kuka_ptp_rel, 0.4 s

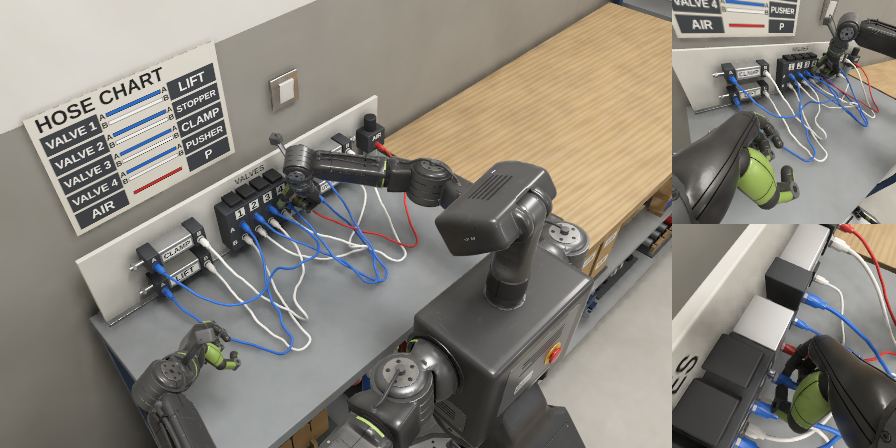R joints 88 0 -78 45 60 -92 140, 669 -24 97, 34 43 -84, 5 -90 -44, 3, tips 19 33 106, 18 57 109, 6 45 62, -10 43 56, -22 42 51. L joints 83 101 -76 110 136 -61 0, 360 345 180, -17 -65 -74, -97 25 0, 14, tips 17 -26 106, 17 -68 108, 6 -43 74, -10 -40 66, -22 -39 60. Torso joints 377. Base. Camera -284 616 1147, 55 -46 -70, -67 -74 -4

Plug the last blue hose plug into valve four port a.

R: PTP_REL {A1 0.45, A2 -0.55, A3 0.15, A4 -1.19, A5 0.07, A6 -0.15, A7 -0.72}
R: GRIP(0.0)
R: SET_thumb({thumb_x 0.2, thumb_y 1.0, thumb_z -0.5})
R: SET_index({index_x 0.0, index_y -1.0, index_z -0.7})
L: PTP_REL {A1 0.00, A2 0.00, A3 -0.02, A4 -0.04, A5 0.03, A6 -0.01, A7 -0.05}
L: GRIP(14.5)
